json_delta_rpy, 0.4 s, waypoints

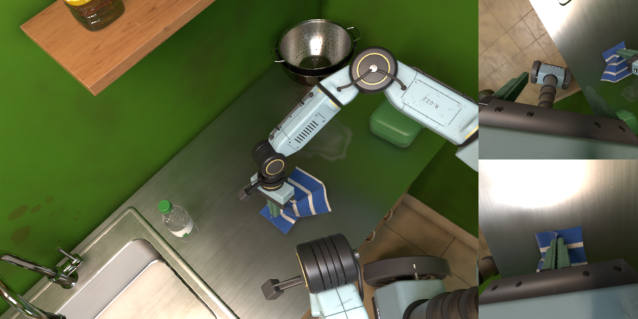R 509 -264 951, 2 28 -96, 73 -66 -18, 2. L 422 -8 1187, 0 0 -100, 0 -100 0, 110. Camera 461 116 1910, 13 -50 -86, -99 1 -16

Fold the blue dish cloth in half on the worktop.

{"right": {"position": {"x": 12.1, "y": -9.9, "z": -14.5}, "rotation": {"roll": 0.0, "pitch": 0.1, "yaw": -1.2}, "grip": 0.18}, "left": {"position": {"x": 0.0, "y": 0.1, "z": -0.1}}}
